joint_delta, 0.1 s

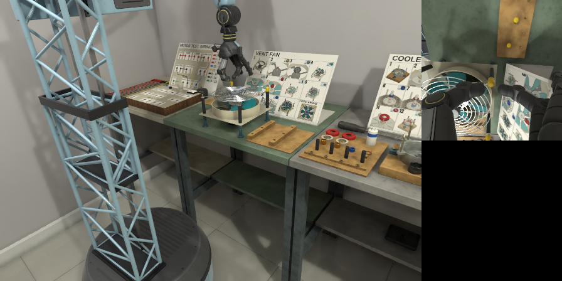R joints -1 62 -20 117 81 18 -85, 560 -153 966, -1 0 -100, 100 -7 -1, 22, tips 0 -24 158, 30 117 163, 0 21 160, -30 119 162. Torso joints 846. Camera -541 -924 1322, 68 58 -45, 61 -79 -8

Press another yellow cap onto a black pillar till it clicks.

R493492514512506485454501t500499500i500507495m500500500r500505496
